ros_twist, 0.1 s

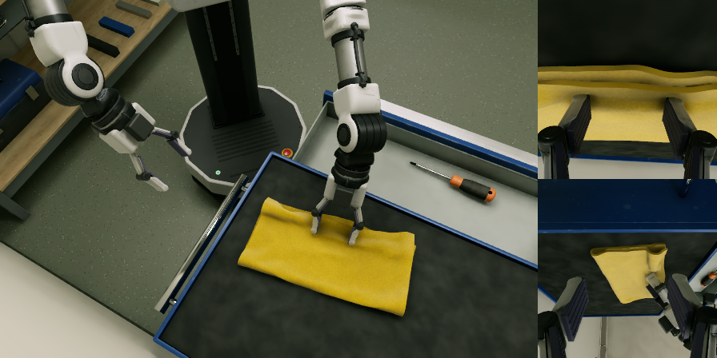R 660 -211 1117, 37 42 -83, -74 67 0, 68. L 818 56 981, 42 -31 -85, 59 81 0, 62. Camera 1087 -117 1766, -47 9 -88, 28 96 -5

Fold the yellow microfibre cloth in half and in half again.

right_twist: {linear: {x: 0.000, y: 0.000, z: 0.000}, angular: {x: 0.00, y: 0.00, z: 0.00}}
right_gripper: {position: 0.068}
left_twist: {linear: {x: 0.000, y: 0.000, z: 0.000}, angular: {x: 0.00, y: 0.00, z: 0.00}}
left_gripper: {position: 0.052}
